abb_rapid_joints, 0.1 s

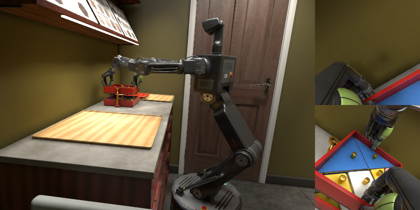R joints 88 -11 -85 63 60 -61 49, 539 227 996, 1 12 -99, 85 53 7, 1, tips 15 38 125, 20 54 125, 4 54 125, -12 54 121, -28 52 109. L joints 86 39 -76 56 57 -67 54, 700 363 995, 8 -13 -99, -85 -53 0, 1, tips 15 -37 124, 21 -54 125, 3 -54 126, -12 -54 122, -28 -53 109. Torso joints 414. Base. Camera -535 1294 1196, 61 -76 -22, -77 -63 4
T_ROB_R: MoveAbsJ [87.9,-10.6,-84.6,62.9,59.6,-60.7,48.7], vmax, fine, tool0;
T_ROB_R: g_MoveTo 1.5;
T_ROB_R: Set_thumb [15.0,37.5,124.5];
T_ROB_R: Set_index [19.8,53.6,124.8];
T_ROB_R: Set_middle [4.3,54.3,124.5];
T_ROB_R: Set_ring [-12.4,54.1,120.8];
T_ROB_R: Set_little [-28.1,52.3,108.6];
T_ROB_L: MoveAbsJ [85.5,38.9,-76.2,56.0,57.2,-67.1,54.5], vmax, fine, tool0;
T_ROB_L: g_MoveTo 1.4;
T_ROB_L: Set_thumb [15.3,-37.4,124.4];
T_ROB_L: Set_index [21.2,-53.6,125.2];
T_ROB_L: Set_middle [3.0,-54.0,125.6];
T_ROB_L: Set_ring [-12.1,-54.0,122.0];
T_ROB_L: Set_little [-27.8,-52.8,108.8];
Set_torso [414.4];
Set_base [0.0,0.0,0.0];

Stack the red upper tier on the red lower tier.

T_ROB_R: MoveAbsJ [87.9,-10.7,-84.7,63.0,59.2,-61.0,49.5], vmax, fine, tool0;
T_ROB_R: g_MoveTo 0.4;
T_ROB_R: Set_thumb [19.5,68.0,110.4];
T_ROB_R: Set_index [19.8,40.6,119.8];
T_ROB_R: Set_middle [4.7,49.7,122.5];
T_ROB_R: Set_ring [-11.6,48.1,117.8];
T_ROB_R: Set_little [-29.1,50.3,108.6];
T_ROB_L: MoveAbsJ [85.2,39.3,-76.2,56.9,56.4,-66.9,56.3], vmax, fine, tool0;
T_ROB_L: g_MoveTo 0.0;
T_ROB_L: Set_thumb [19.2,-68.6,109.4];
T_ROB_L: Set_index [20.2,-42.7,120.7];
T_ROB_L: Set_middle [4.6,-45.1,121.5];
T_ROB_L: Set_ring [-11.3,-50.5,121.1];
T_ROB_L: Set_little [-26.3,-47.7,106.9];
Set_base [0.1,-0.2,0.0];
